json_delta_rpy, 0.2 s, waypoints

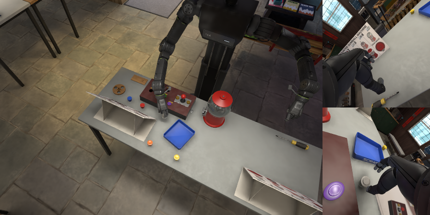R 502 -153 879, 2 2 -100, 71 70 3, 51, tips 13 8 104, 20 71 105, 5 71 105, -9 34 55, -18 33 50. L 296 533 1071, 0 0 -100, -100 0 0, 33, tips 13 -8 92, 13 -70 93, 5 -37 62, -8 -34 55, -18 -33 50. Base. Camera 1159 176 2090, -47 -25 -84, -47 88 0

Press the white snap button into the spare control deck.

{"right": {"position": {"x": 1.1, "y": 1.8, "z": -4.6}, "rotation": {"roll": 0.1, "pitch": -0.3, "yaw": 1.1}, "thumb": {"thumb_x": 0.1, "thumb_y": -0.4, "thumb_z": -0.1}, "index": {"index_x": 0.0, "index_y": 0.4, "index_z": 0.0}, "middle": {"middle_x": 0.0, "middle_y": 0.4, "middle_z": 0.0}, "ring": {"ring_x": -0.1, "ring_y": 0.0, "ring_z": 0.0}, "little": {"little_x": 0.3, "little_y": 0.0, "little_z": 0.1}}, "left": {"position": {"x": -1.1, "y": -0.3, "z": 0.4}, "thumb": {"thumb_x": -0.2, "thumb_y": -0.4, "thumb_z": -0.1}, "index": {"index_x": 0.0, "index_y": 0.8, "index_z": -0.3}, "middle": {"middle_x": 0.0, "middle_y": 0.0, "middle_z": -0.4}, "ring": {"ring_x": 0.0, "ring_y": 0.0, "ring_z": -0.5}, "little": {"little_x": 0.1, "little_y": 0.0, "little_z": 0.1}}, "base": {"forward": 0.1, "left": -0.3, "turn_left": 0.0}}
